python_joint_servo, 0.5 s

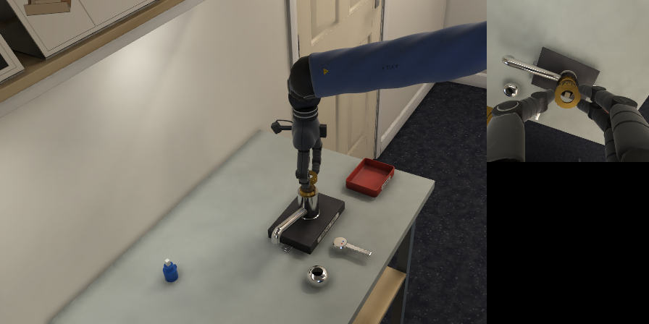R joints 141 8 -148 86 -46 53 -158, 862 -107 1029, 0 0 -100, 77 -64 0, 39, tips 0 -34 176, 15 28 178, -15 28 178. Torso joints 479. Camera -96 406 1896, 75 -27 -60, -41 -91 -10
arm.servo_j([2.462, 0.145, -2.574, 1.501, -0.809, 0.925, -2.754])
arm.gripper.move(0.039)
arm.move_thumb(0.000, -0.034, 0.176)
arm.move_index(0.015, 0.028, 0.178)
arm.move_middle(-0.015, 0.028, 0.178)
torso.move(0.479)

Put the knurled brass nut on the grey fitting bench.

arm.servo_j([2.502, 0.240, -2.539, 1.587, -0.893, 0.881, -2.779])
arm.gripper.move(0.024)
arm.move_thumb(0.000, -0.011, 0.168)
arm.move_index(0.015, 0.010, 0.172)
arm.move_middle(-0.015, 0.009, 0.172)
